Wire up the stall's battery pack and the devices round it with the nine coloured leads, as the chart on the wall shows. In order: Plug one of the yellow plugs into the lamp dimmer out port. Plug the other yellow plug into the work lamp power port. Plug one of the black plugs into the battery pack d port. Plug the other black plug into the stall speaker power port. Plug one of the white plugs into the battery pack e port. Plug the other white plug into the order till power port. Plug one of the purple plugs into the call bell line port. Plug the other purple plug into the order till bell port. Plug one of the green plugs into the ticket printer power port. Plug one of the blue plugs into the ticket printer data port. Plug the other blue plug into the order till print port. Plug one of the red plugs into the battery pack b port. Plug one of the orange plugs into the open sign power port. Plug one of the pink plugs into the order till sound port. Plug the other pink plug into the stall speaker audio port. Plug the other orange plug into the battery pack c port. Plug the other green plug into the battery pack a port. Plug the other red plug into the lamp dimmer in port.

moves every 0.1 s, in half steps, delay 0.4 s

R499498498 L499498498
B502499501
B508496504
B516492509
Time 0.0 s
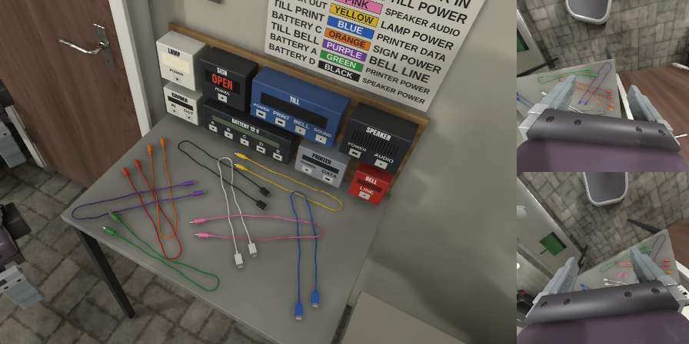C551 R428640307500600500436500576094e399549255 L397644371500600500436500577094e351552332

B524488513
B532484517
R507502501 B539480520
B545478523
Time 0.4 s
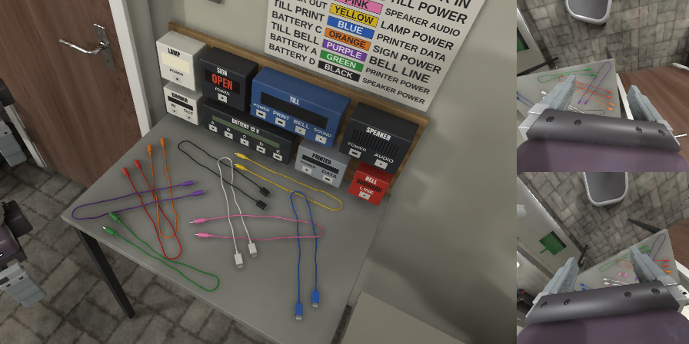C551 R430640309500600500435500576094e403549257 L398644373500600500435500576094e354552333

B550476526
B555473529
B559472531
B561471532
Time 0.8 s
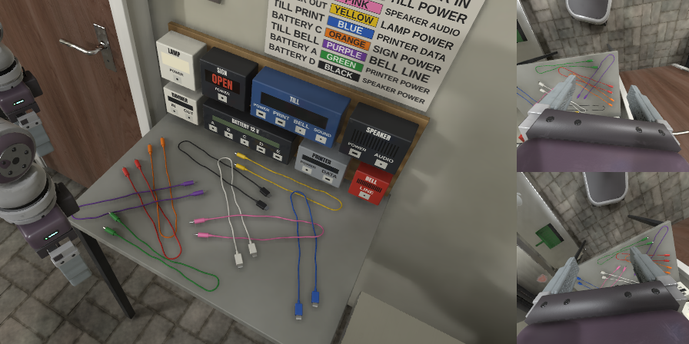C551 R447640318500600500430500572094e421549265 L411644380500600500430500572094e368552338

B562470532
B562470533
B562471533
B559472531
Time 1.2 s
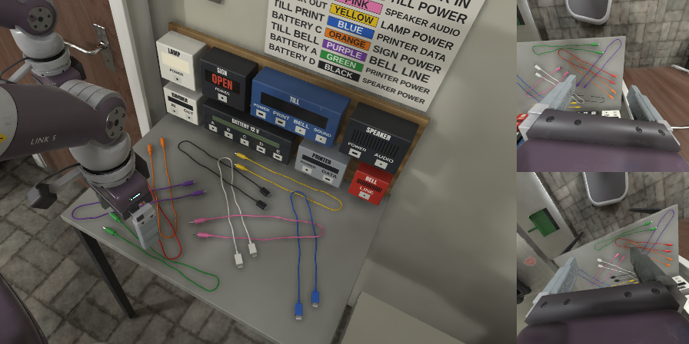C551 R469640335500600500424500565094e448549279 L427644393500600500424500565094e389552347

B556473529
B552474527
B547477524
B541480521
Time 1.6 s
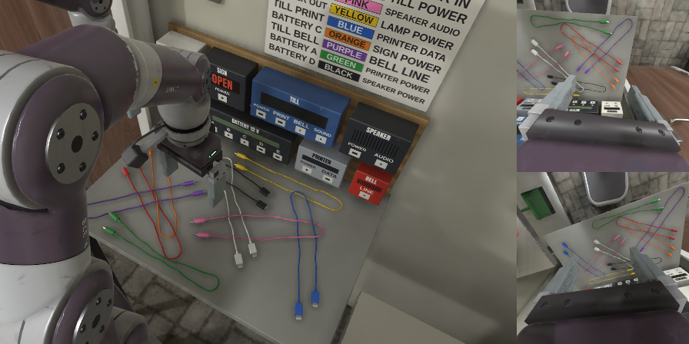C551 R491640355500600500418500557094e476549296 L444644408500600500418500557094e410552359

B534483518
B526487514
B518491510
B511494506
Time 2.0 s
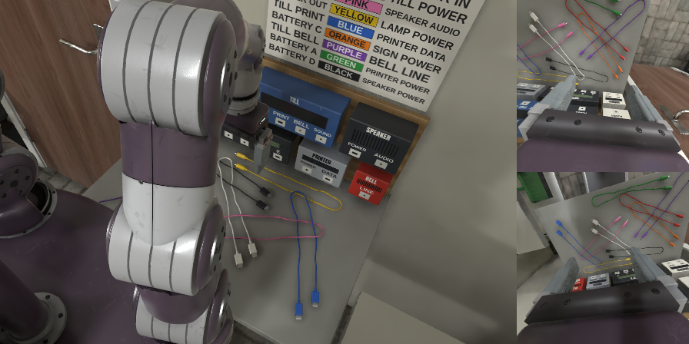C551 R507640371500600500414500551094e496548312 L456644421500600500414500551094e425552369

hold
hold
hold
hold
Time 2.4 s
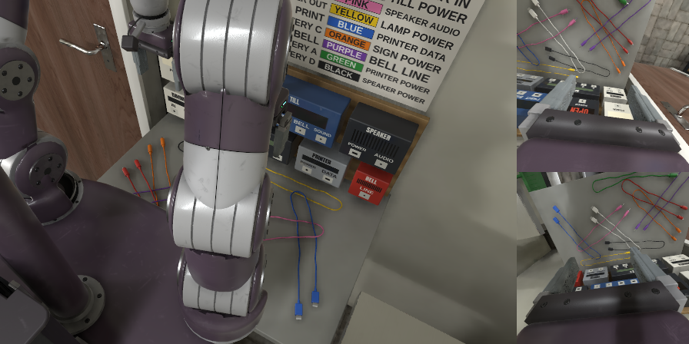C551 R513640378500600500412500548094e504548318 L460644426500600500412500548094e431552373

hold
hold
hold
L498498496
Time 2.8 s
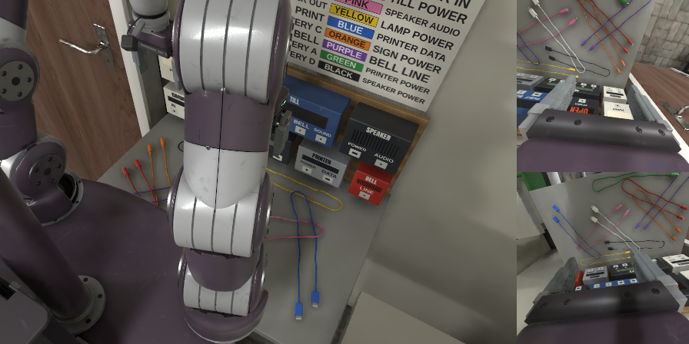C551 R512640378500600500412500548094e504549319 L460644426500600500412500548094e432552374

hold
hold
R514512484502496499494 L514520497503486496494
R529528470504490498482 L530542498506470495484
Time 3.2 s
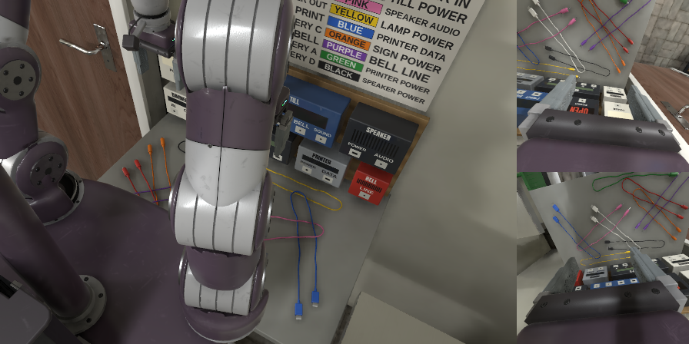C551 R512640378500600500412500548094e504549319 L460644426500600500412500548094e432552374

R538542456504486498500 L547560499508458494500
R544550444505482497489 L557574498510448493489
R550554439505482497500 L559578497512444492500
R554554437505482497488e513500494 L557578498514444493490
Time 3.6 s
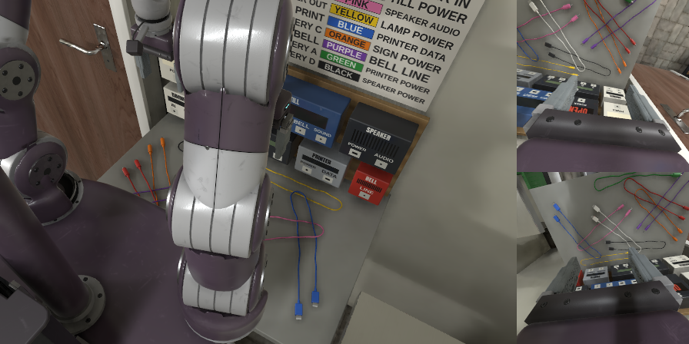C551 R515643375500600501411500545076e504549317 L463649426502600502408501538078e433553375

R554552439507480496500e516502501 L557580498514444493500
R554552439504480496488e523504506 L556582501515444495490
R554554439504480496500 L555582502516442496500
R554554439504482496489 L555578502516442496490
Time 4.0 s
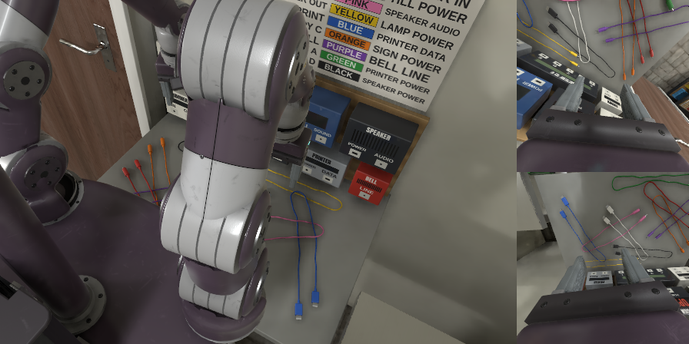C551 R526655363501600505405499532053e506549315 L475666427503599511400503498057e444559381

R551554436504482496500 L554578500517444498500
R547550438505482497494 L552580501516444501489
R537542450504486496500 L555582502514442502500
R527532464503490496500 L556582505515444504494
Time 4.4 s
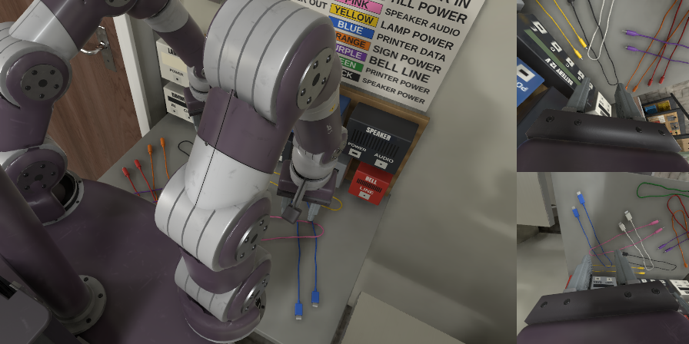C551 R538667351501599510402499518030e513551317 L487684427497598522410507457037e458572386

R514516479501494497500 L550580511513452504500
R503504492 L542576512510462502500
L525564510507476501500
L510548506504490500500
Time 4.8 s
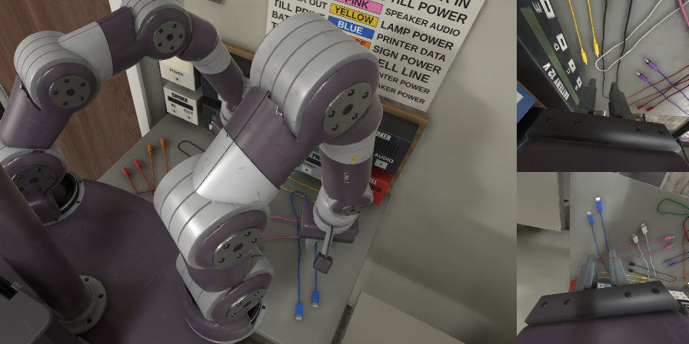C551 R547677340500599514400499507024e522557317 L500702428483595528436511424020e474592388

L501528502
L499510498501500497503
L499502498
L497500499500500500496
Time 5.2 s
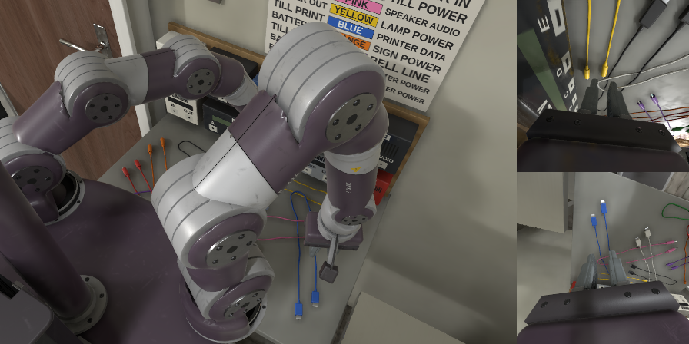C551 R548678340501599514400500506024e522557316 L506716430475593528452513413020e482610389

hold
hold
hold
hold
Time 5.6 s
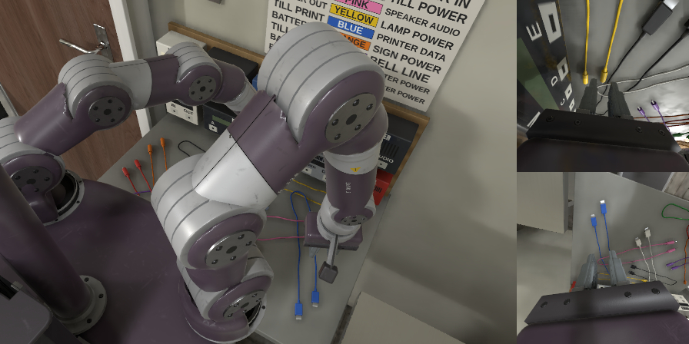C551 R548678339501599514400500506024e522557316 L506717430475593528452513413019e482612389

hold
hold
hold
R497496499 L496496500
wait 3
L497500499
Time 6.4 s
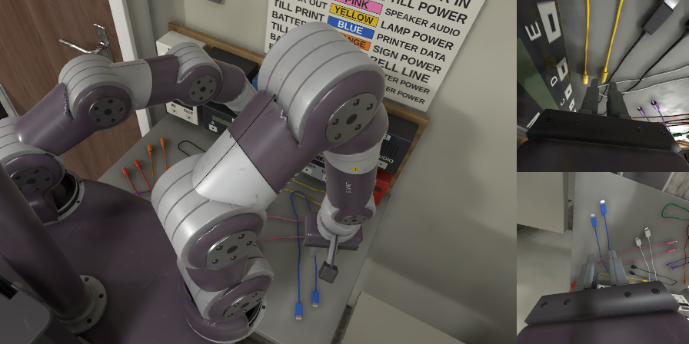C551 R548677339501599514400500506024e522557316 L506717430475593528452513413019e482611389

L497506499502500499500
L498510501503498501500
L498510501
L498508501501498502500
L497508499
L497510499
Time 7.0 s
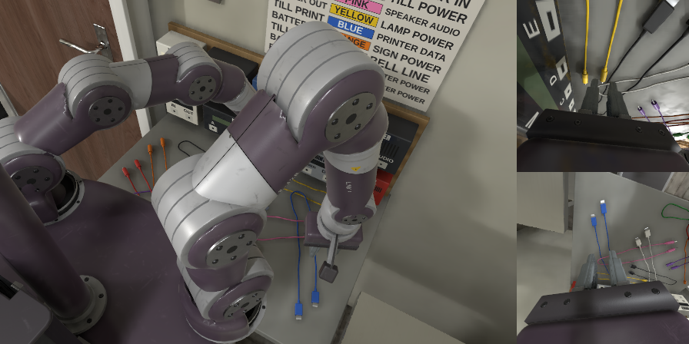C551 R548677339501599514400500506024e522557316 L506718430475592529452514413019e482613389

L498510501
L498510501
L498510501
L498510501
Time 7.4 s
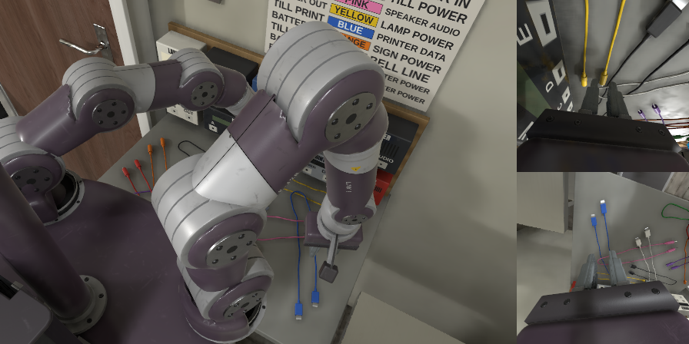C551 R548677339501599514400500506024e522557316 L506721431473592529453514413019e483615390

L498508501
L497506499
L497504499502498499481
L498506501
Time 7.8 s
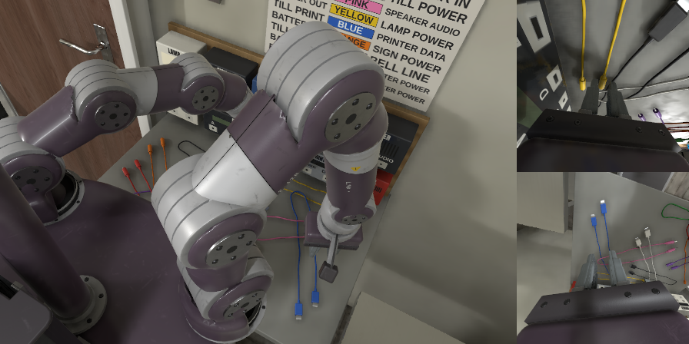C551 R548677339501599514400500506024e522557316 L506723431473592529453514413019e483618390

L498506501500500500500
hold
hold
hold
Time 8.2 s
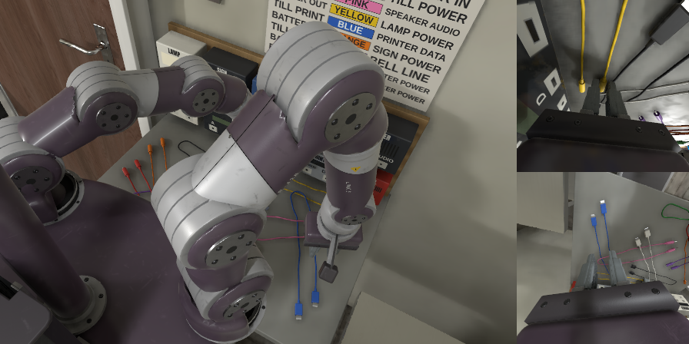C551 R547677339501599514400500506024e522557316 L506724431473592529454514413011e483619390

hold
L498476496
L495444494500502500500
L479418493498514501500
L457406495498528501500
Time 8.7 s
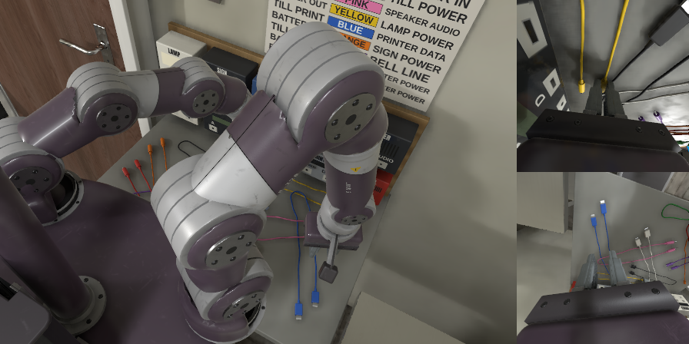C551 R547677339501599514400500506024e522557316 L506724431473592529453514413011e483619390

L437410503497542504500
R495498498 L423422512496554504500
L419440521494558505500
L421456526495560507500
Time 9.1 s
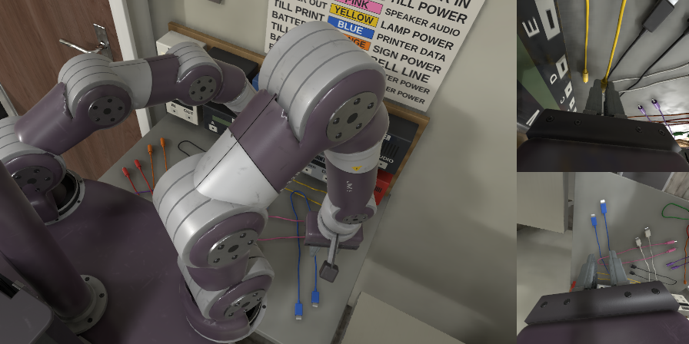C551 R548677340501599514400500506024e522557316 L503712430476592531447514417011e479602388

L429472533496562506500
L437484539498562505500
L439498544499562507500
L438510547499560507500
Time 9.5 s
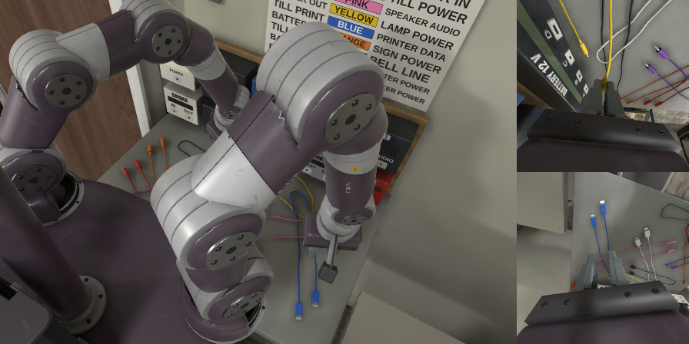C551 R547677339501599514400500506024e522557316 L488697433488593536418511444011e464584389

L439524548499560507500
L441538548501560506500
L446552549500558504500
L455558554502554504500
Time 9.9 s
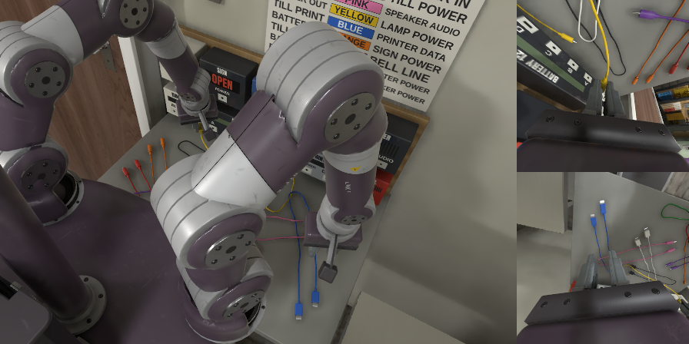C551 R547677339501599514400500506024e522557316 L474695442501593537401506489011e451581395

L479556547502538504500
L501546538504520503500
L509526527
L509510513
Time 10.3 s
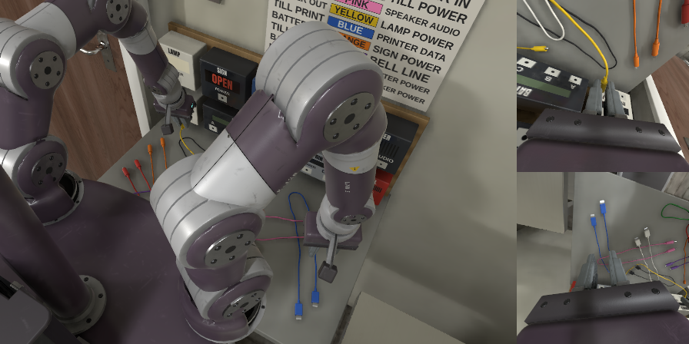C551 R547677339501599514400500506024e522557316 L462705453513594532406502533011e441591406

L507500505
L504498503500500500500
hold
L499500498
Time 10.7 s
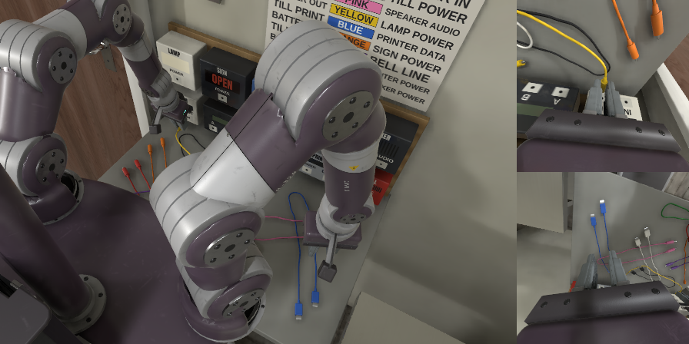C551 R547677340501599514400500506024e522557316 L461714461516594531411500546011e441599412

hold
hold
hold
hold
